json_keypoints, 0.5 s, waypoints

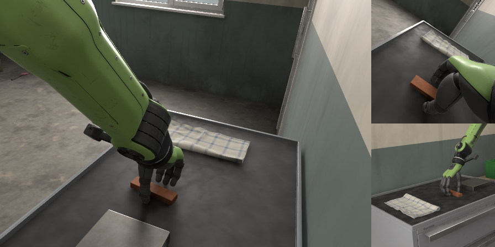R 368 -552 15, 1 8 -100, 100 -3 1, 51, tips 14 14 125, 21 80 125, 4 80 125, -13 81 122. Camera -32 -738 391, 85 28 -46, 35 -93 8
{"arm": {"points": [367.3, -561.4, 135.1, 332.6, -551.0, 15.3, 403.9, -552.9, 15.7], "thumb": [14.4, 13.8, 124.5], "index": [20.9, 79.9, 125.2], "middle": [4.1, 80.4, 125.3], "ring": [-12.6, 80.6, 121.8]}}

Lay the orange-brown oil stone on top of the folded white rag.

{"arm": {"points": [367.1, -560.8, 134.9, 338.3, -551.6, 15.0, 398.3, -553.2, 15.5], "thumb": [15.4, 19.8, 124.5], "index": [20.9, 74.9, 125.2], "middle": [4.1, 75.1, 125.2], "ring": [-12.6, 75.6, 121.8]}}
